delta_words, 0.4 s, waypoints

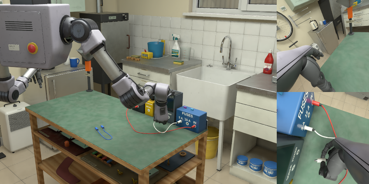R 119 687 1561, -28 64 71, 30 77 -57, 1, tips 14 34 109, 22 54 109, 5 45 62, -12 43 56, -28 40 51. L -648 553 1836, 15 99 8, 34 2 -94, 96, tips 15 12 123, 26 -105 124, 5 -106 125, -16 -106 122, -40 -102 103. Base. Camera 741, 0 32 95, 100 0 0

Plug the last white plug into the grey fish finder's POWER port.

R right 14 down 21 away 11 tipaway 2 cw 9 tipleft 3 close 1t504514493i499488492m500500500r500500500l500500500 L right 0 B500500500
